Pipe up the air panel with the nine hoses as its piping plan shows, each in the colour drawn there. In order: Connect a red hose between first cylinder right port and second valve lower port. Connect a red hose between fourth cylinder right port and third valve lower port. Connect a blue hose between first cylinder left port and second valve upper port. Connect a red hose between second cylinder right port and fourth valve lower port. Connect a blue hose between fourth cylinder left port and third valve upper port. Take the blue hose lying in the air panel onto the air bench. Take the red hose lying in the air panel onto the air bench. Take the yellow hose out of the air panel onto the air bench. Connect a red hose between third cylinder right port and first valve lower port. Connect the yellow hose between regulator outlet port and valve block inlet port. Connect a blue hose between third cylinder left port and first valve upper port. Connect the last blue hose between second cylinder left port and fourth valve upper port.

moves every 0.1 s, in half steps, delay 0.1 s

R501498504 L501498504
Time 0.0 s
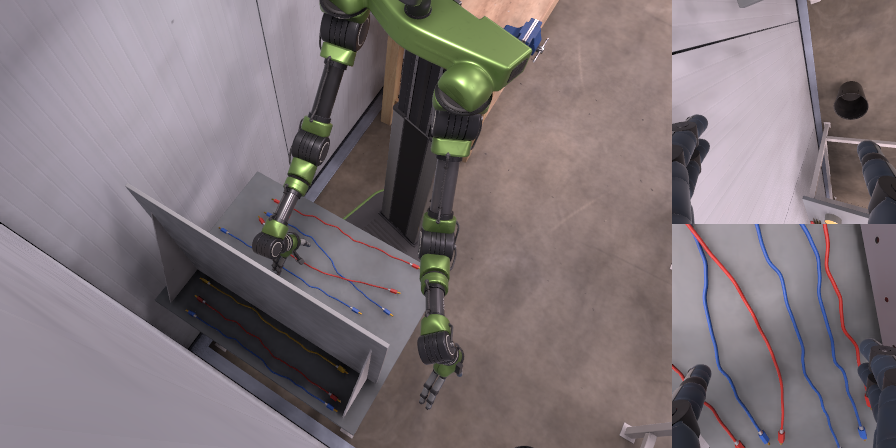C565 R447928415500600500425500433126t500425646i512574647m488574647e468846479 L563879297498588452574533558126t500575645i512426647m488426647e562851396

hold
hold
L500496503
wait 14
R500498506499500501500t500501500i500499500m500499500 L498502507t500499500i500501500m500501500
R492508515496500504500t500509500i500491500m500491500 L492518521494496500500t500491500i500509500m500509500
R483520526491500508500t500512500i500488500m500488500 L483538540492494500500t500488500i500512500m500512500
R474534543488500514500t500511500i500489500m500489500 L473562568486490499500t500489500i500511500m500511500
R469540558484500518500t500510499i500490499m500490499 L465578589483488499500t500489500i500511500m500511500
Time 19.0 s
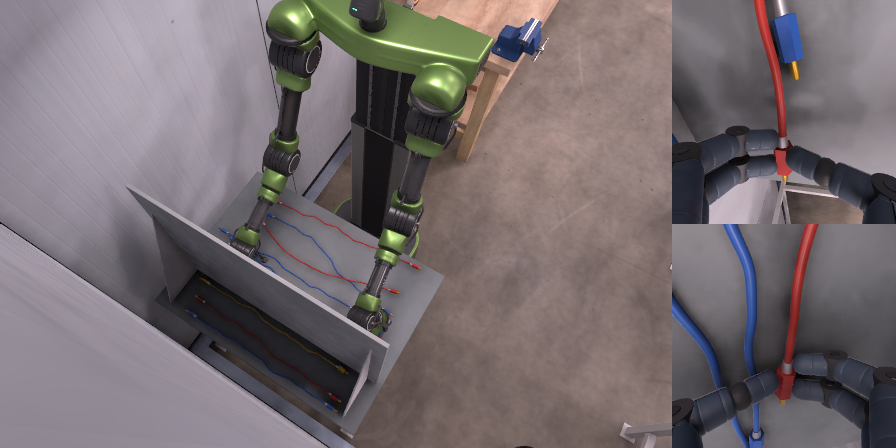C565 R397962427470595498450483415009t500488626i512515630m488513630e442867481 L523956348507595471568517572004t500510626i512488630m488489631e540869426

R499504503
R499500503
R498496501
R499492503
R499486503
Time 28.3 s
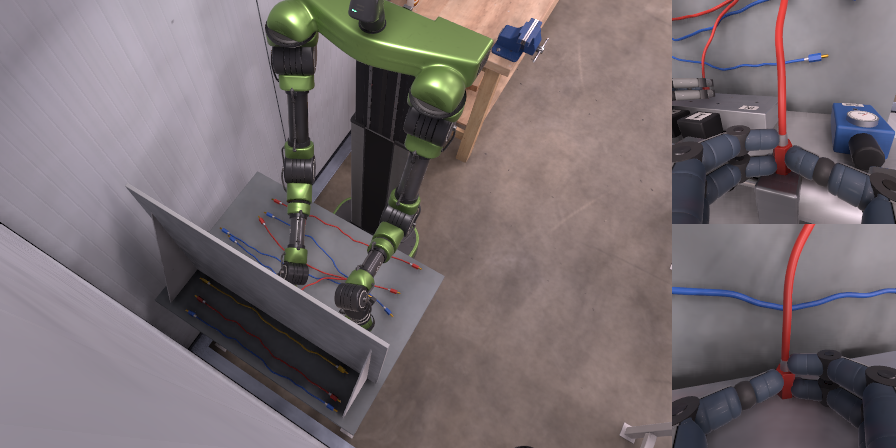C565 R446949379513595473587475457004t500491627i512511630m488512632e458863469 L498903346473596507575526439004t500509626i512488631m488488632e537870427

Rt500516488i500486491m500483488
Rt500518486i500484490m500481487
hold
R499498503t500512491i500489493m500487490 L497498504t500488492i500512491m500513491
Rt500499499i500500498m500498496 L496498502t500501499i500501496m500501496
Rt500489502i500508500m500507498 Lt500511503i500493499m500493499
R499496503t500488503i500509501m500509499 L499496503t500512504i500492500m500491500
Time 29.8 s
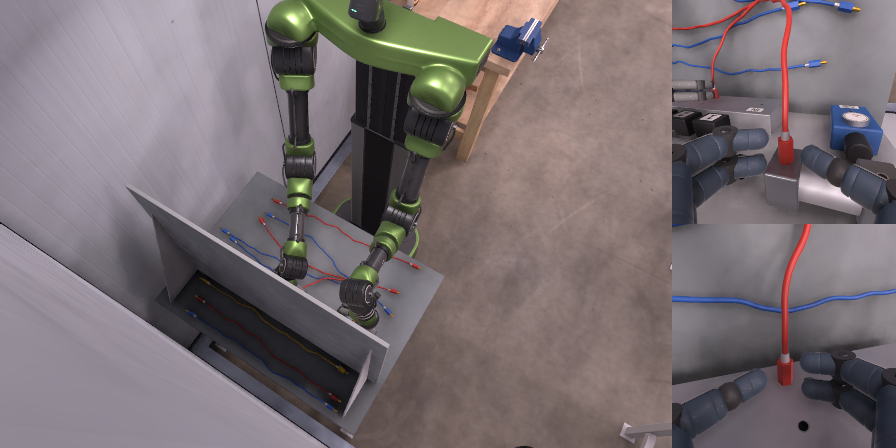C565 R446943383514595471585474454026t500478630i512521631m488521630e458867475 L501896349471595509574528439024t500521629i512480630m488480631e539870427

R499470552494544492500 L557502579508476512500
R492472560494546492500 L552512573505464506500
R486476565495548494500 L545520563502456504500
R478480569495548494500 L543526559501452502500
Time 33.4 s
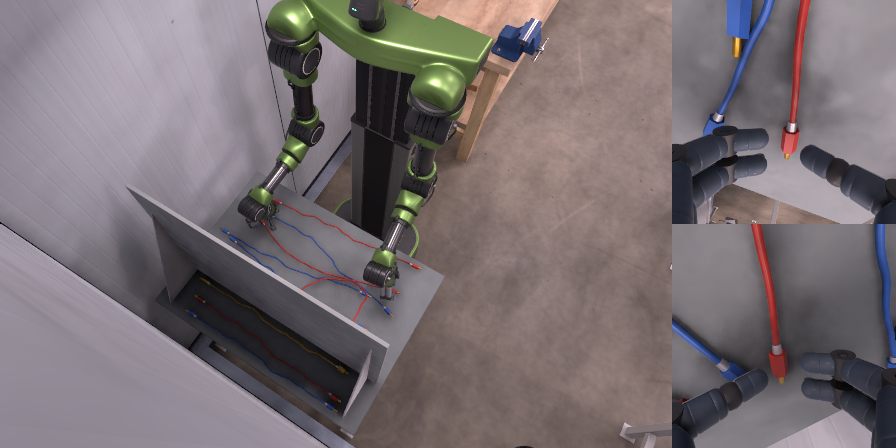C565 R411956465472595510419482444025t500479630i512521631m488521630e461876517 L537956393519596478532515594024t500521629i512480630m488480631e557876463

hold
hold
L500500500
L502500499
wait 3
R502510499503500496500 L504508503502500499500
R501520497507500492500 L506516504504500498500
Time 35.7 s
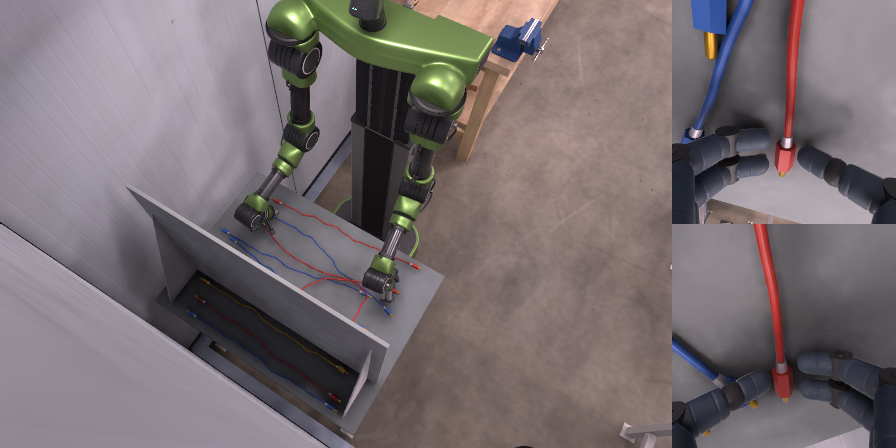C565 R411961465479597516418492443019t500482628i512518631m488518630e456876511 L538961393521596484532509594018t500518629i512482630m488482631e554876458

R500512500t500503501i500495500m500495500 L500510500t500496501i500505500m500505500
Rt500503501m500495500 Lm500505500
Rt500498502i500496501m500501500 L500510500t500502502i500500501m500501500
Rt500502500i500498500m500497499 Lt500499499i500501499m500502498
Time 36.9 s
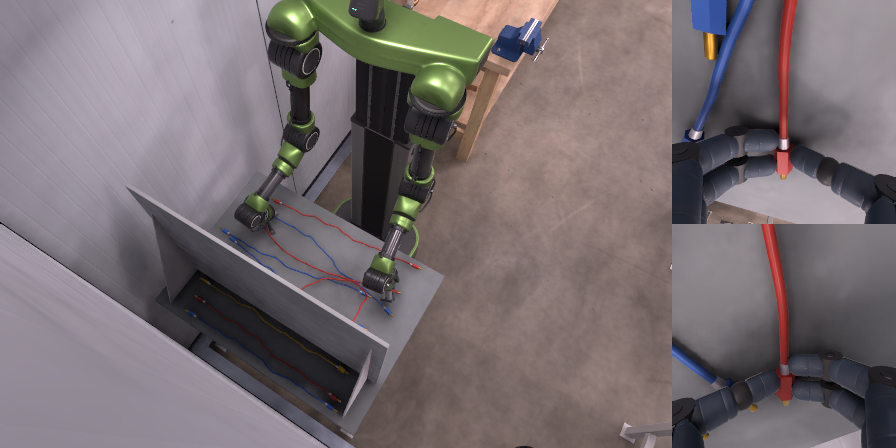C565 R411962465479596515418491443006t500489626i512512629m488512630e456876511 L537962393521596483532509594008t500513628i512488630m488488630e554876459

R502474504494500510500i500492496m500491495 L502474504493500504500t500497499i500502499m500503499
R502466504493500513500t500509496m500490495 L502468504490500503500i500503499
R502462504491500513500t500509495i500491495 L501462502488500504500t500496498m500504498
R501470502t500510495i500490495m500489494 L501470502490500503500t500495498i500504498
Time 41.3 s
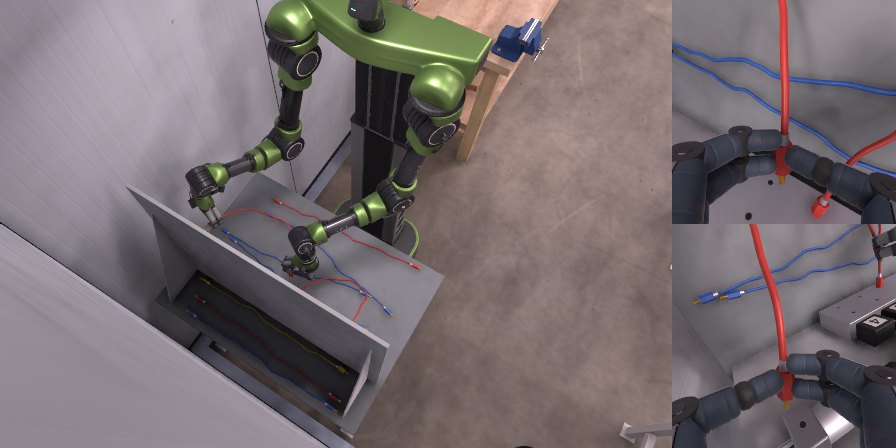C565 R378903437516592465570465438004t500491626i512510630m488512631e442873499 L443943403456590501580539454003t500509627i512490631m488488632e529872446

R484500477511462513500m500486492 L452528457484526472500
R488500481508468512500 L466520463485520479500
R496502487507476510500 L477512471488514484500
R498500492 L489506483
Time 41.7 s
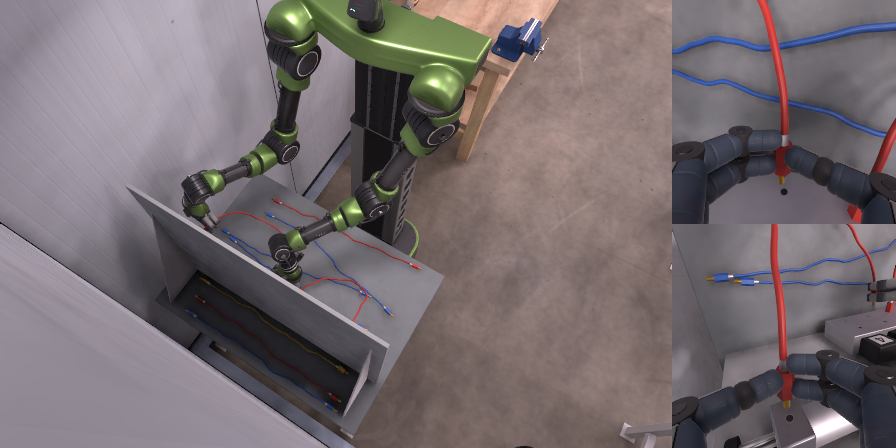C565 R375903434517595474582472451004t500491626i512510630m488512631e440872497 L436948397469595499577525441003t500509627i512490631m488488632e517867442

L496502493496504496500t500483487m500519488
R502498499 Lt500486490i500513491m500516490
Lt500487491i500512492m500515491
hold
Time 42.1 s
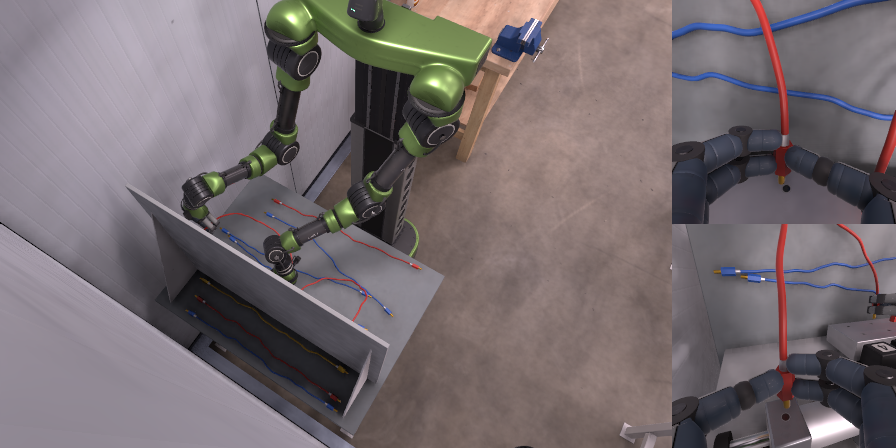C565 R375904432516596476586475455004t500491627i512510630m488512631e440872496 L434949395472596496576519438003t500509627i512490631m488488632e512865440

hold
hold
hold
R504496500 L504496500
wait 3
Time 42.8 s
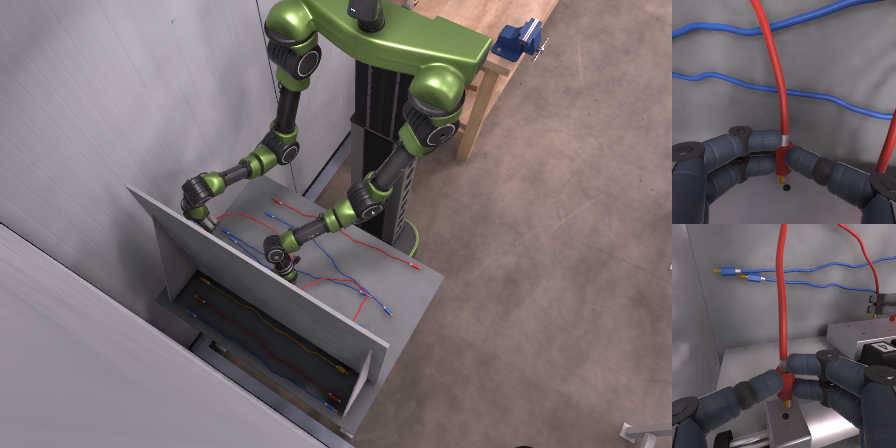C565 R375903432516596476586475455004t500491627i512510630m488512631e440872496 L434949395472596496576519438003t500509627i512490631m488488632e512865440

hold
R501496497504500498500 L498502492505494497500
R497496495509500496500 L494506483511486495500
R496494493512502492500 L492506479
R496496491512502492500 L493504481
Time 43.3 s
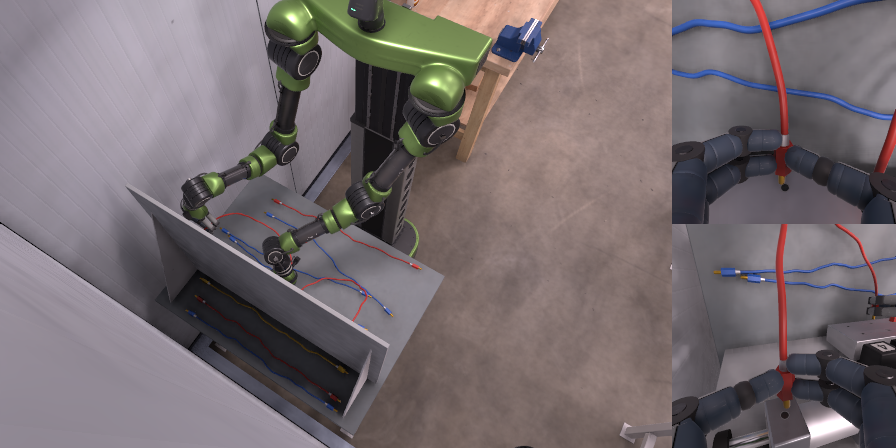C565 R375903432517596477586475455004t500491627i512510630m488512631e439871495 L434949394473596498578520440003t500509627i512490631m488488632e510863438

R495496489508502494500 L494500487
R497496490 L497496490
R497496490 L497492490
R497496490 L499490489t500486491i500513492
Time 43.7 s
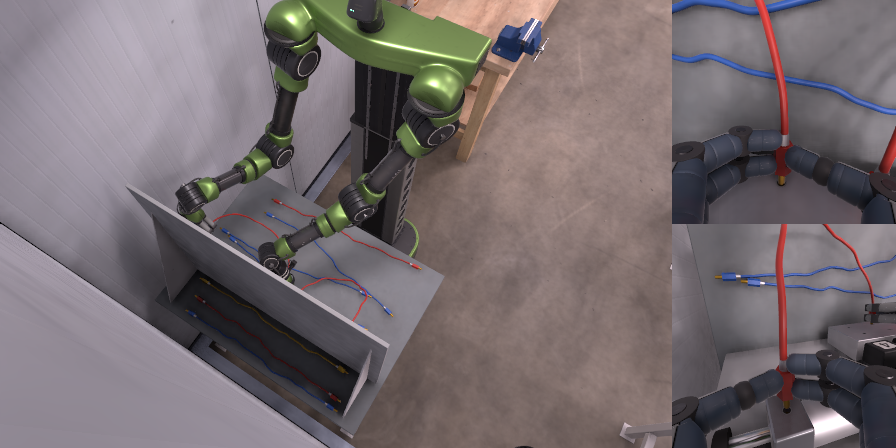C565 R373903430520596482584474453004t500491627i512510630m488512631e436869491 L432950391475597499580520443003t500509627i512490631m488488632e506860435

R495498489 L497492490
R494498487 Lt500484489i500514491m500517489
Lt500482486i500516489m500519487
Rt500514491i500488492m500485491 Lt500481485i500517488m500520486
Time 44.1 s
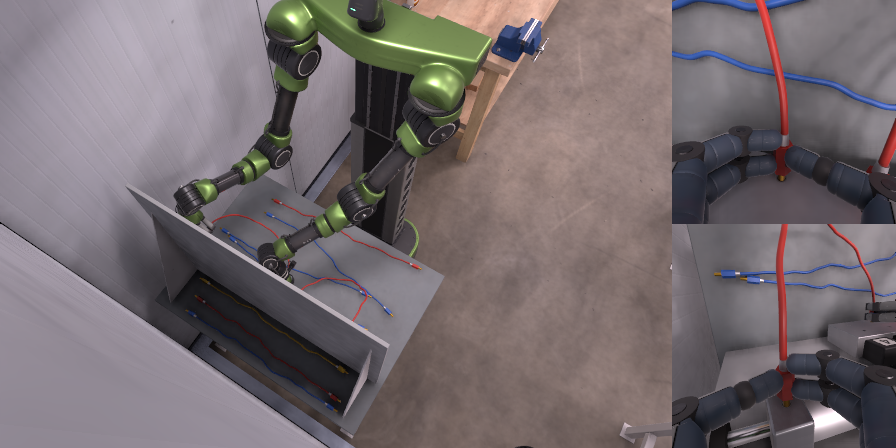C565 R372903429520596483584474452004t500491627i512510630m488512631e434868490 L432950391475597500580520443003t500509627i512490631m488488632e504859435

Rt500516489i500486491m500483489
Rt500517487i500484490m500482488 Li500517489
Rt500518486i500484489m500481487
hold
R500496496
R497496490 L497492490
R495494485 L495492485
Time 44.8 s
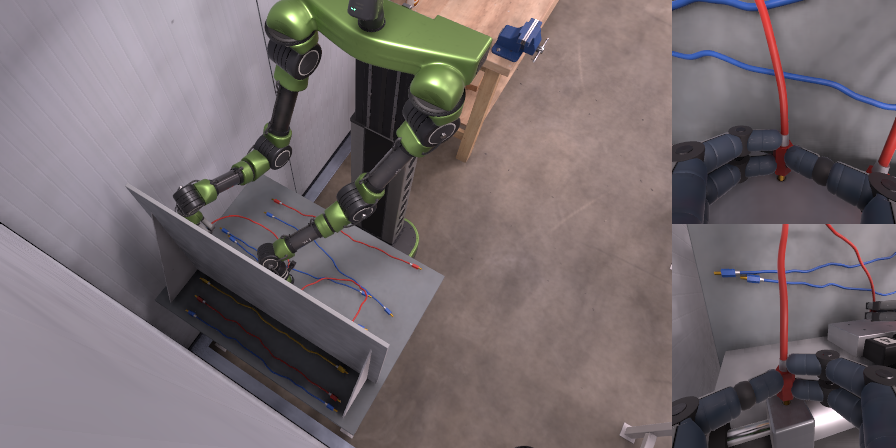C565 R372903429520596483584474452003t500491626i512510630m488512631e434868489 L432950391475597500580520443003t500509627i512490631m488488632e504859434

R490494480 L489490479
R489492479 L488488475
R486490476 L486488471
R484490472 L481488467
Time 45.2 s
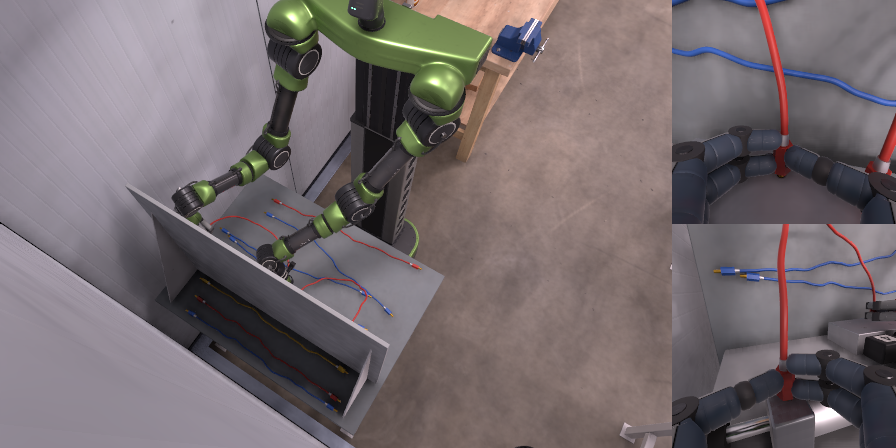C565 R372903428521596483584474452003t500491626i512510630m488512631e433867488 L432950390476597500580520443003t500509627i512490631m488488632e503857433

R483490470499500503500 L480488465
R482490469 L480488465
L484490472
R487490478 L485490474497498504500
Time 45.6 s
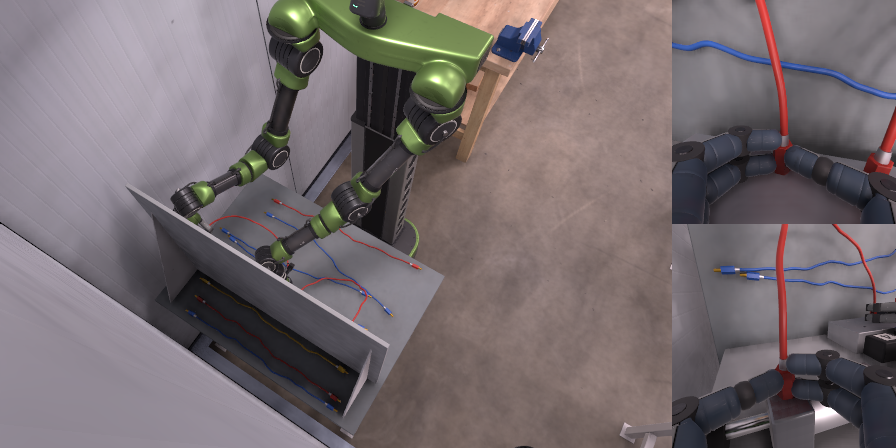C565 R371903427521596483584474452004t500491627i512510630m488512632e432866486 L431949388476597501580520443003t500509627i512490631m488488633e499854431

R494492487 L492492484
R501496497 L498494496
R504496500 L503496501
R506498504 L504498503
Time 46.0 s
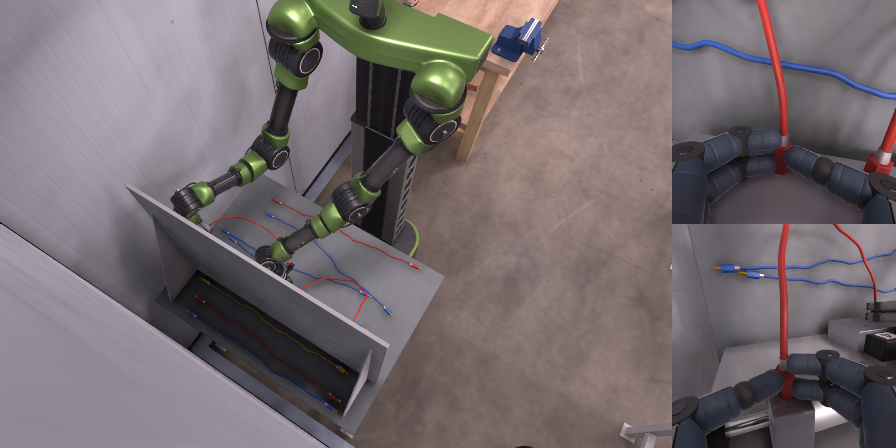C565 R371903427520596483584474452004t500491627i512510630m488512632e432867487 L431949388476597500580520443003t500509627i512490631m488488633e500855432

L504498503
R505496502
hold
hold
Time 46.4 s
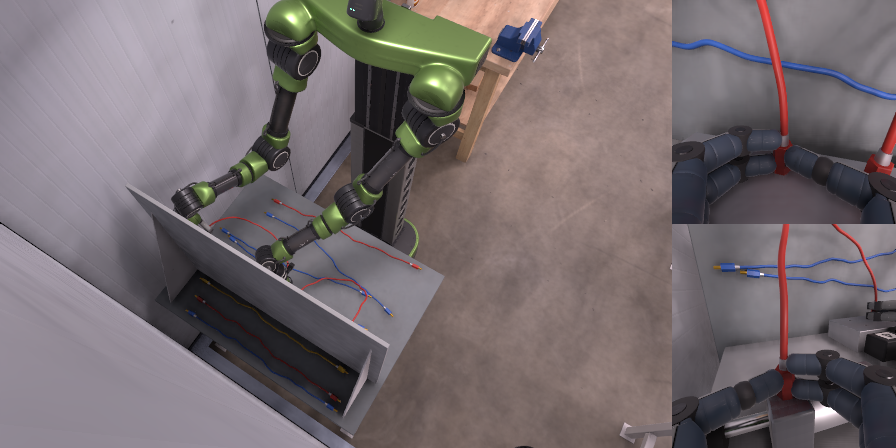C565 R371903427520596483584474452003t500491626i512510630m488512632e433868488 L431949388475597500580520444003t500509627i512490631m488488633e503857433

hold
Lt500484489i500515491m500518488
Lt500486490i500513492m500516489
R504496500t500512491i500489493m500487491 L502496499t500493495i500507495m500510493
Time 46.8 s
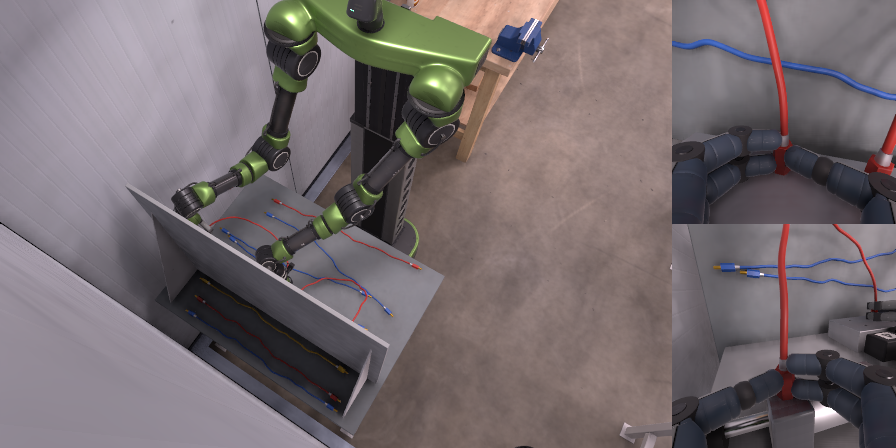C565 R371903427520596483584474452004t500491627i512510630m488512632e433868488 L431949389475597499580520444003t500509627i512490631m488488633e503858433

R504496498t500499499i500501498m500499496 Lt500507500i500494498m500497496
Rt500489503i500509500m500507499 Lt500517502i500485500m500487498
R503494501t500488503i500510500m500509499 L504494500t500519503i500484501m500486499
R502492504t500488503i500509501 L505492502t500513503i500487502
R502486508t500495502i500504501 L509486504t500505501i500494500
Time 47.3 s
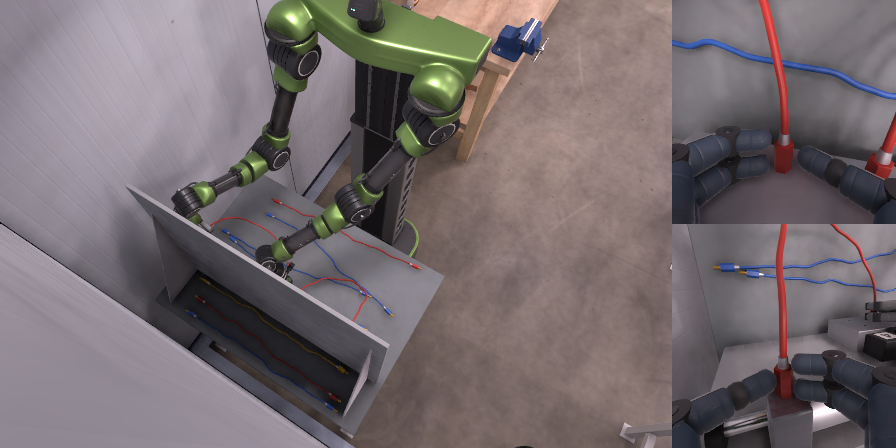C565 R371902427520596483584474453020t500481629i512518630m488518630e433867488 L431949388475597499580520444031t500525629i512477630m488477631e503858433

R501474511t500499500m500501500 L513474507i500499500m500498500
R502460517t500501500 L518462509501498502500
R510454529 L522462518503494505500
R519456542 L529468526505486511500
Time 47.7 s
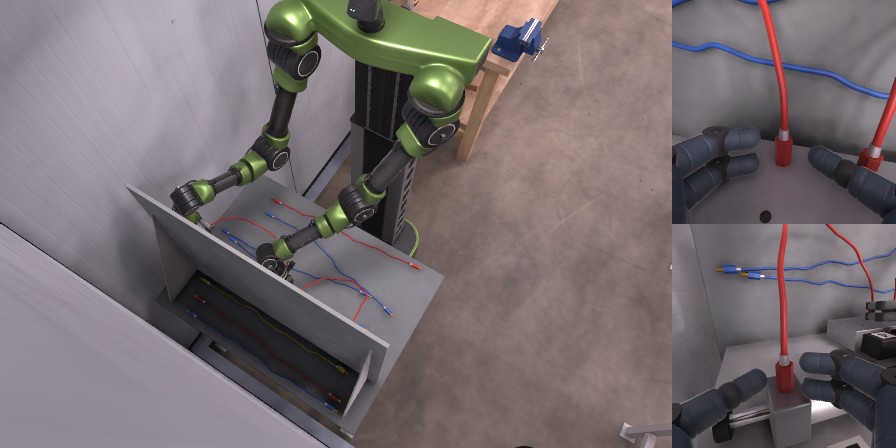C565 R371900428520596483584474452025t500478630i512520631m488521630e433867488 L432946389475597499580520444036t500527630i512474630m488474631e506860435

R529468562500504500500 L534468537507478519500
R531482576500508500500 L539460543508470525500
R529496575499520503500 L547448546509466527500
R524506566499528503500 L553438543507462528500
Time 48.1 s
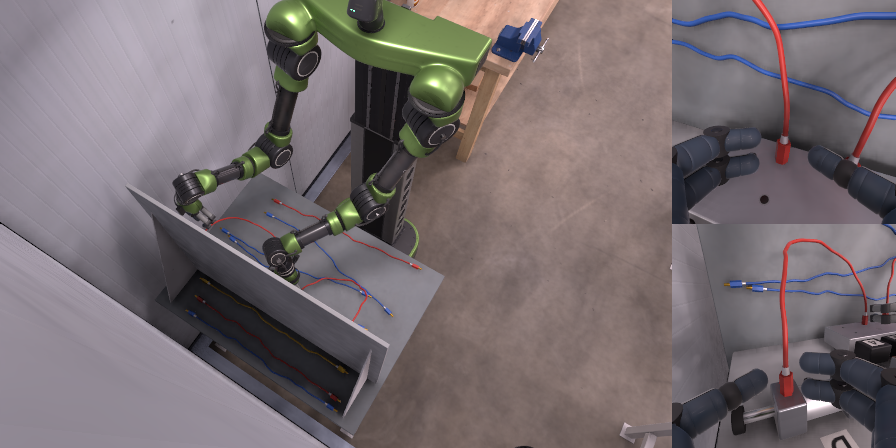C565 R374894436519596482583474451025t500479630i512520631m488520630e435870493 L436940394467594499583529453036t500527630i512474630m488474631e517867440

R520514557497536504500 L562430539504460527500
R517520552497540504500 L572424533504458525500
R514524551498540505500 L584420525501458524500
R513528549498540505500 L595418520499456521500
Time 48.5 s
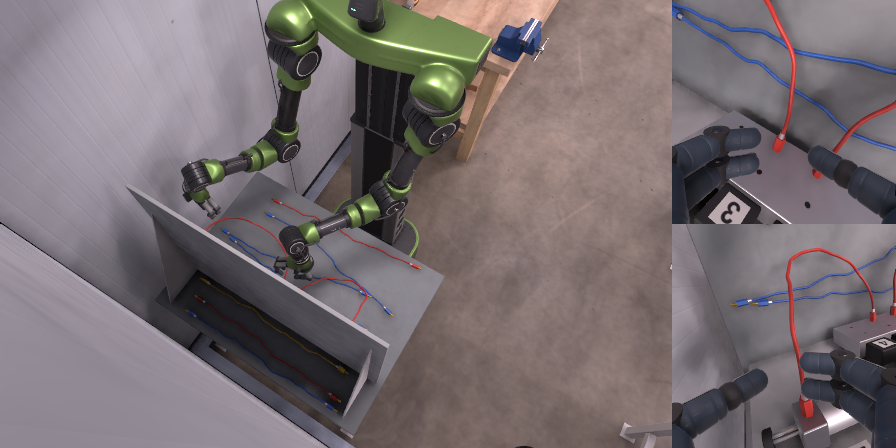C565 R377896446514596478574475438025t500479630i512520631m488520630e441873500 L445930400454589493586542472036t500527630i512474630m488474631e533873447

R514532551498540505500 L609422513497456517500
R512536552498542505500 L620428507498456514500
R512540550498542505500 L630440500496456511500
R511544548497542504500 L633450494496458509500
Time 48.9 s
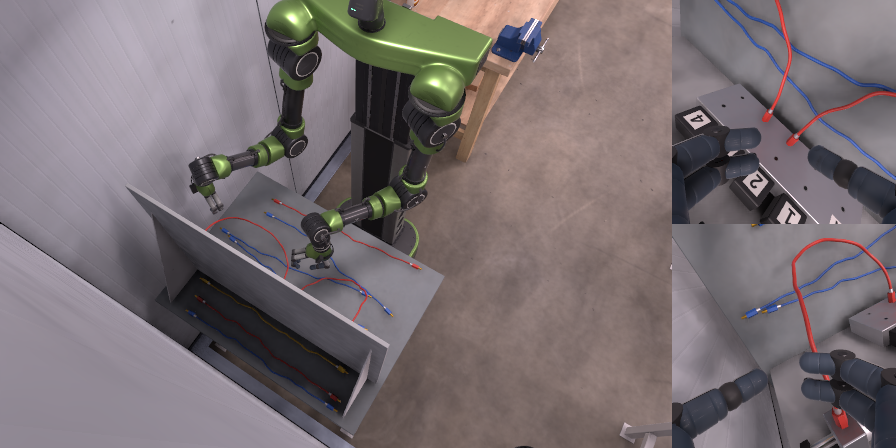C565 R378902455505596474557476421025t500479630i512520631m488520630e449875507 L463916402448583479585552495036t500527630i512474630m488474631e553876457

R510546547497540504500 L638462489496458504500
R508550547498540505500 L638474485496460502500
R507552546498540505500 L640486480497460499500
R506554544498542505500 L639496478499462498500
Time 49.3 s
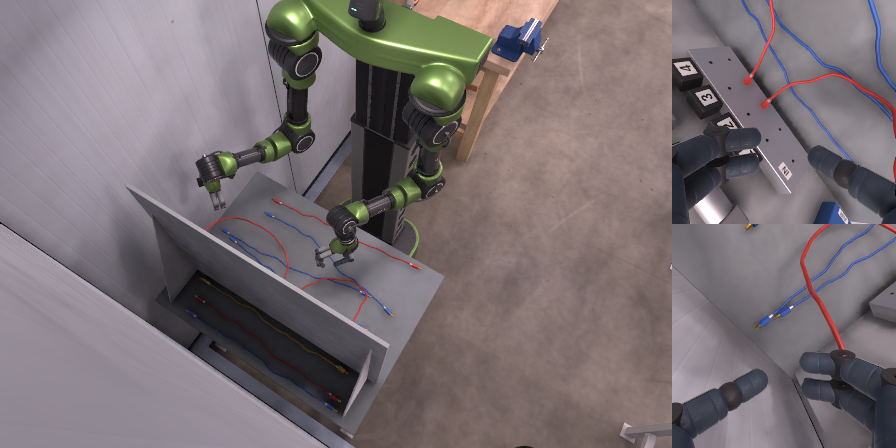C565 R379908461498596472541476412025t500479630i512520631m488520630e453876511 L482910401451581467583555511036t500527630i512474630m488474631e564875464

R504554540498542505500 L639506473498462496500
R505558538498542505500 L635516471499462494500
R504560536498540505500 L633526467501460493500
R503560532496540506500 L629538463503460492500
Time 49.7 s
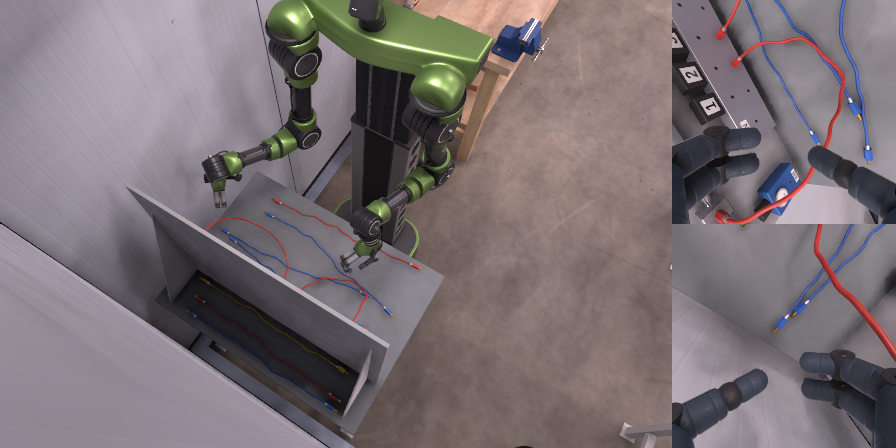C565 R380917468489596473520476405025t500479630i512520631m488520630e458876515 L504911396460581458580554528036t500527630i512474630m488474631e571873475

R499560530496540506500 L623550459504460491500
R499562525496542504500 L616562455505460488500
R497562521497542504500 L606574452507458487500
R497564517497542504500 L594586446509458487500
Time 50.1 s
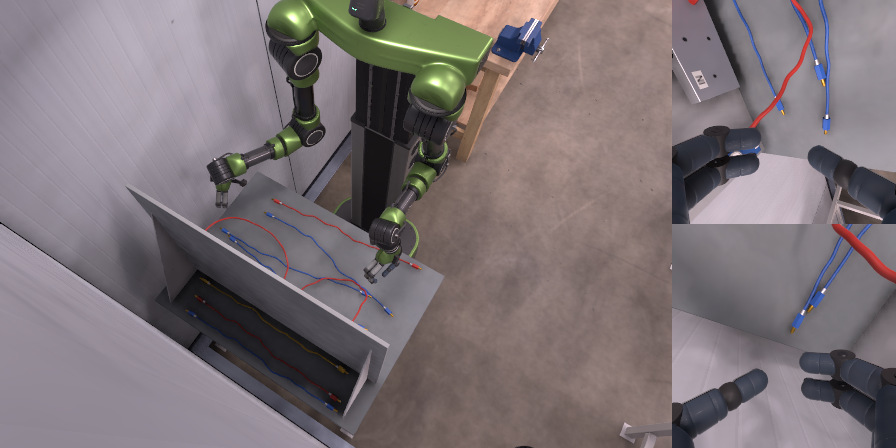C565 R379927472480595475499474403025t500479630i512520631m488520630e462876517 L524918390473584453574550546036t500527630i512474630m488474631e568872483

R495562512498542505500 L578598441513458487500
R495562507498540505500 L561606438513458487500
R491562500498540505500 L539604440513462487500
R491560496498540505500 L520600445514466488500
